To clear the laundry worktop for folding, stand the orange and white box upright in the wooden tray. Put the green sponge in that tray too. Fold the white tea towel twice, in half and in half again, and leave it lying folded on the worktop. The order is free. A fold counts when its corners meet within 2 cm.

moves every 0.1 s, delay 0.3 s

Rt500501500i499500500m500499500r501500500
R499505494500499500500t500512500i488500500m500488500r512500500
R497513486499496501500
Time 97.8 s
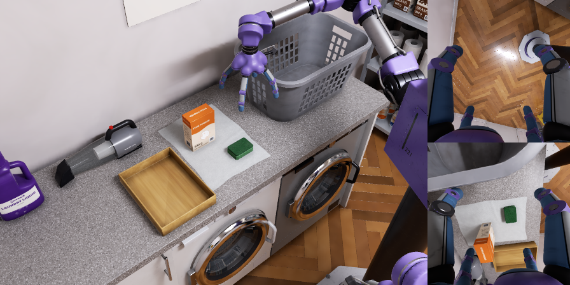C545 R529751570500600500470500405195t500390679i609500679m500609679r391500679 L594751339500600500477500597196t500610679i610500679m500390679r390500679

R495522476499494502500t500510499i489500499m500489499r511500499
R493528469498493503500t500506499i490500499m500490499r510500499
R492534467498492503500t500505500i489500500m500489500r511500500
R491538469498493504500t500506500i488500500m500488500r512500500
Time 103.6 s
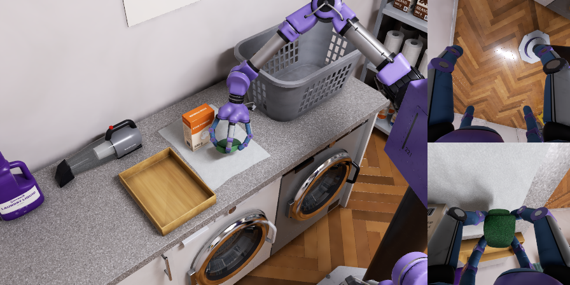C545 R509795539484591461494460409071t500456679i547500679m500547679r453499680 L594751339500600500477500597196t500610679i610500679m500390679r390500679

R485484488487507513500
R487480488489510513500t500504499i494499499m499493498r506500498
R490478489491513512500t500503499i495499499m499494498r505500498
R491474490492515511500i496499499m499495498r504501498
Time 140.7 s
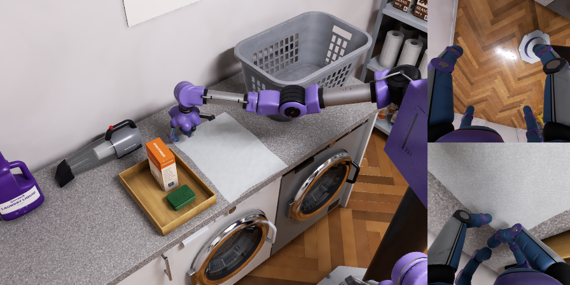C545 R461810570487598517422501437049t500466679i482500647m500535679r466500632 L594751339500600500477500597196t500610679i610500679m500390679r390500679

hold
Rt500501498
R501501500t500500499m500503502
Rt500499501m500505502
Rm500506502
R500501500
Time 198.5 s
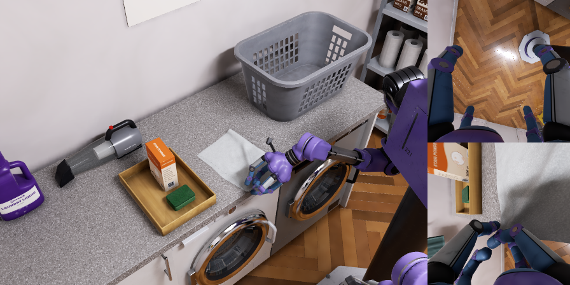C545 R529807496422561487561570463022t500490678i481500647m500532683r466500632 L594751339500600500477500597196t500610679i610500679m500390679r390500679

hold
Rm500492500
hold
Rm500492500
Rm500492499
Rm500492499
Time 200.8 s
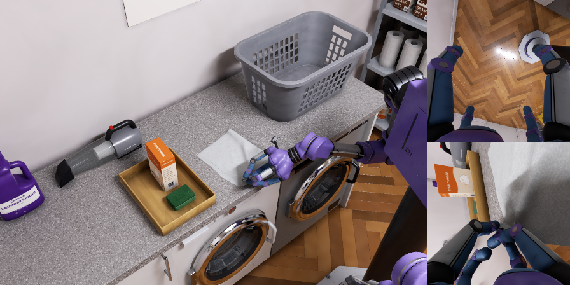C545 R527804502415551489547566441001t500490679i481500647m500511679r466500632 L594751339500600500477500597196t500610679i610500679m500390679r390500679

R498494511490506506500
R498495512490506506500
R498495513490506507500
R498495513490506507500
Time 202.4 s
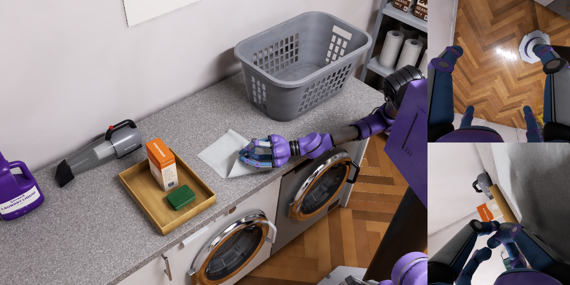C545 R523795523402517500506532406001t500490679i481500647m500511679r466500632 L594751339500600500477500597196t500610679i610500679m500390679r390500679

hold
R499500505498502501500
R497500511496503502500
R496500516495503503500
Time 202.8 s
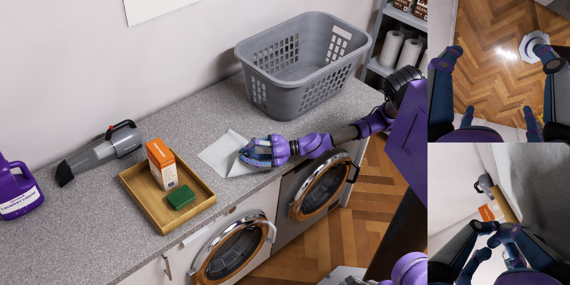C545 R523794524401517500505532405001t500490679i481500647m500511679r466500632 L594751339500600500477500597196t500610679i610500679m500390679r390500679

R496501519495504504500
R496503524496505503500
R495505528497506502500
R493506532498507500500
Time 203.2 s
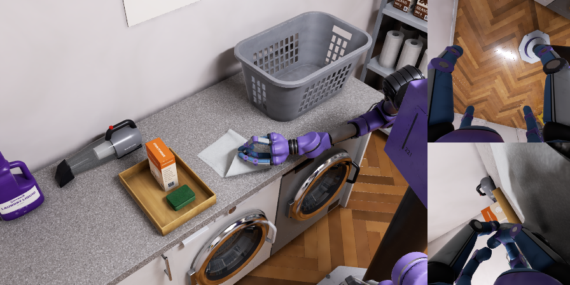C545 R522794528401514503501527404001t500490679i481500647m500511679r466500632 L594751339500600500477500597196t500610679i610500679m500390679r390500679

R492507533500508497500
R490506528503507494500
R486506522505505491500
R479505513506502490500
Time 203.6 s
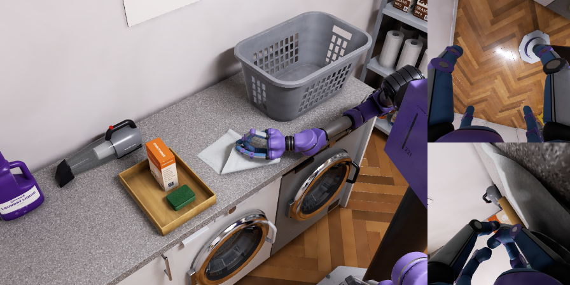C545 R521796538401512509494523403001t500490679i481500647m500511679r466500632 L594751339500600500477500597196t500610679i610500679m500390679r390500679

R475504506505499489500
R475503502504497489500
R477502500504496489500
R479502499504496489500
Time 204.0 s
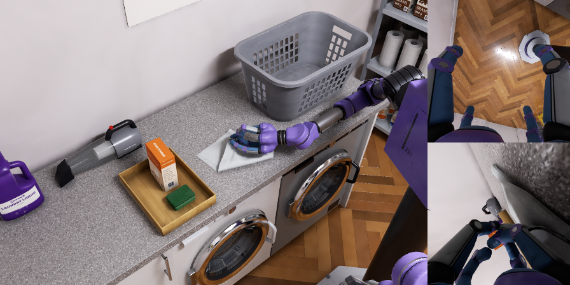C545 R514799549404522517490529405001t500490679i481500647m500510679r466500632 L594751339500600500477500597196t500610679i610500679m500390679r390500679

R481502497504496489500
R482503497504495489500
R482503497504495489500
R482503498505494489500
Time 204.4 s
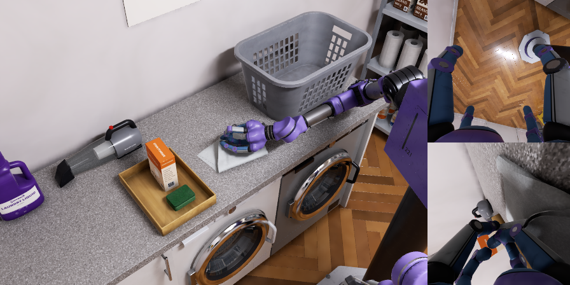C545 R504801550408536514500536407001t500490679i481500647m500511679r466500632 L594751339500600500477500597196t500610679i610500679m500390679r390500679

R482503496505493490500
R482504495504493490500
R482504494504493490500
R482504492504492490500
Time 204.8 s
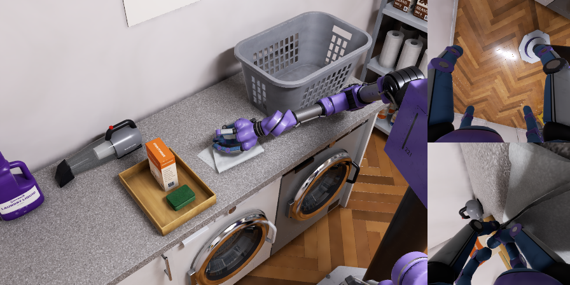C545 R497803548413549510513541410001t500490679i481500647m500511679r466500632 L594751339500600500477500597196t500610679i610500679m500390679r390500679

R482505490504492491500
R484505490503492493500
R488504491502494495500
R494502495501496497500
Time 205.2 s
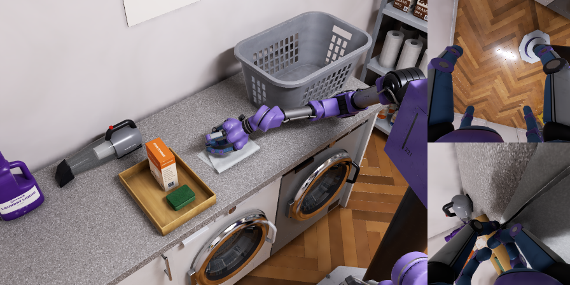C545 R489805546421561504529543415001t500490679i481500647m500511679r466500632 L594751339500600500477500597196t500610679i610500679m500390679r390500679

hold
hold
hold
hold
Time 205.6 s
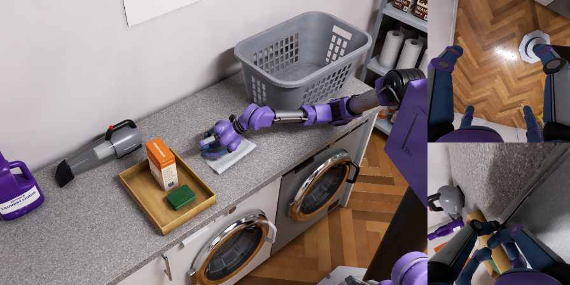C545 R484807542426567499540543419001t500490679i481500647m500511679r466500632 L594751339500600500477500597196t500610679i610500679m500390679r390500679

Rt500489500m500502500
hold
Rt500488500
Rt500489500m500501500
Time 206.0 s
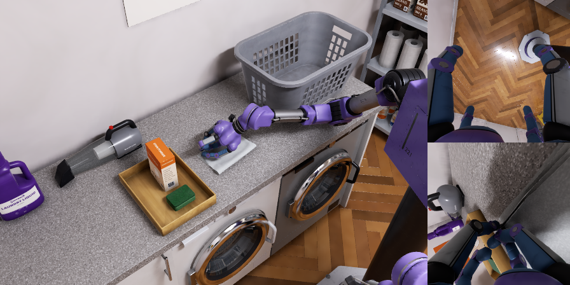C545 R484807542426567499540543419002t500489679i481500647m500511679r466500632 L594751339500600500477500597196t500610679i610500679m500390679r390500679

hold
Rt500495500
hold
hold
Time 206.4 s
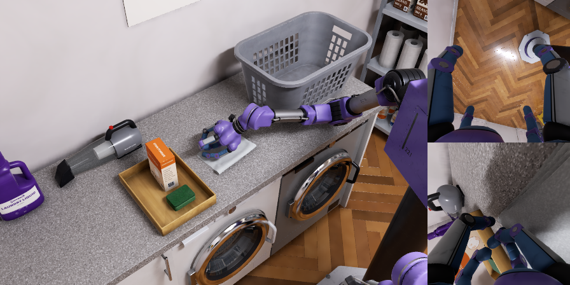C545 R484807542426567499540543419019t500474679i481500647m500512679r466500632 L594751339500600500477500597196t500610679i610500679m500390679r390500679

hold
R492501503501501501500
R484502506502502502500
R480502507502503502500
R480500509502504502500
R482496509503504502500
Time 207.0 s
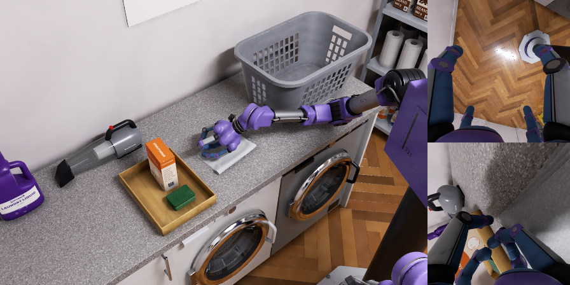C545 R484807542426567499540543419022t500471679i481500647m500512679r466500632 L594751339500600500477500597196t500610679i610500679m500390679r390500679

R484492508503504502500
R489486506503503502500
R493482505503503502500
R496479503503503502500
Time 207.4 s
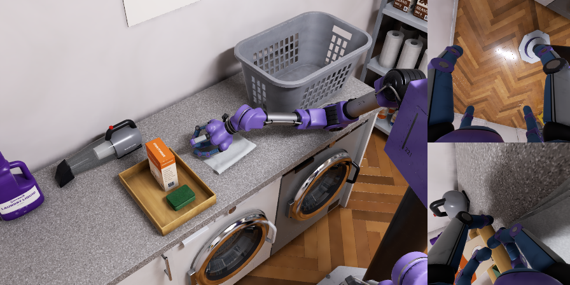C545 R476807546424565504536546419022t500471679i481500647m500512679r466500632 L594751339500600500477500597196t500610679i610500679m500390679r390500679

R498479501503503501500
R499482501
R500486501502501500500
R500492500
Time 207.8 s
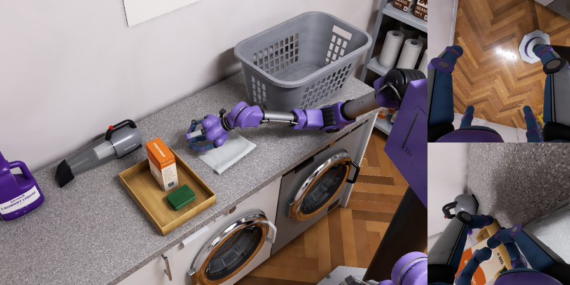C545 R471801548423563510531551419022t500471679i481500647m500512679r466500632 L594751339500600500477500597196t500610679i610500679m500390679r390500679

hold
R500500500
hold
hold
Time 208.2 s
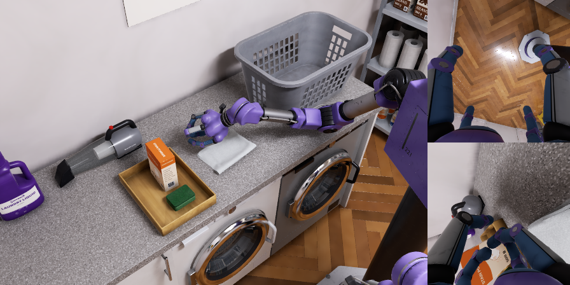C545 R471794549423562514528554421022t500471679i481500647m500512679r466500632 L594751339500600500477500597196t500610679i610500679m500390679r390500679

R501498500503499498500
R501497500506496496500
R502494499508494493500
R504494500510492491500
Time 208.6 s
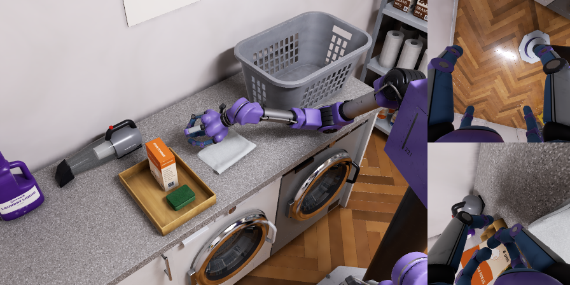C545 R471794549423562514529554421022t500471679i481500647m500512679r466500632 L594751339500600500477500597196t500610679i610500679m500390679r390500679

R504492500512491491500
R504493501512491490500
R504492501512491490500
R505492501511490490500
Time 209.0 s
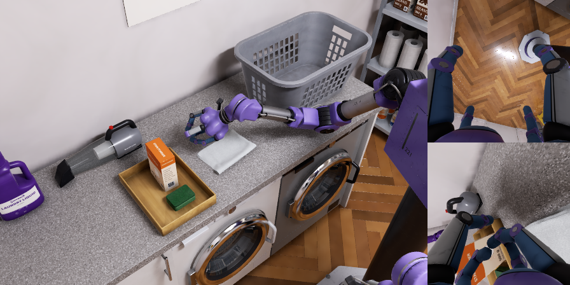C545 R472791549428568516542560432022t500471679i481500647m500512679r466500632 L594751339500600500477500597196t500610679i610500679m500390679r390500679

R505492501511490490500
R504492502511490490500
R504492503511490490500
R505492503511490490500
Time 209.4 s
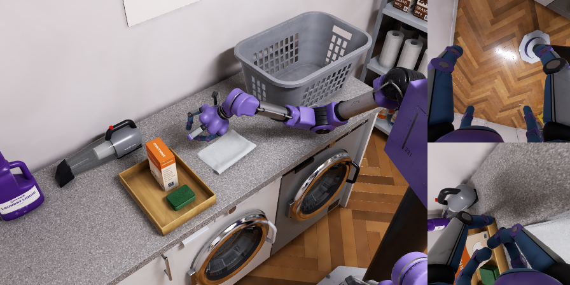C545 R475788549436574518559563450022t500471679i481500647m500512679r466500632 L594751339500600500477500597196t500610679i610500679m500390679r390500679

R505492503511489490500
R505491503510489490500
R505491505510489490500
R505491505510489490500
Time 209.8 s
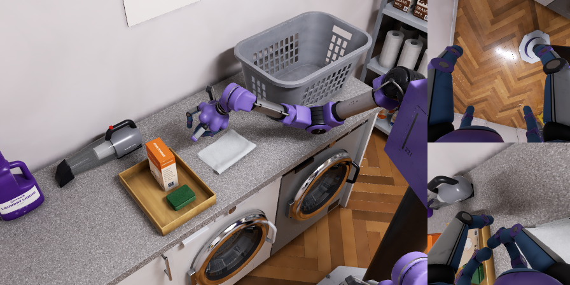C545 R477785551444580521574560470022t500471679i481500647m500512679r466500632 L594751339500600500477500597196t500610679i610500679m500390679r390500679

R505492504509490490500
R504493504508491491500
R503494504506493493500
R502496503504495495500
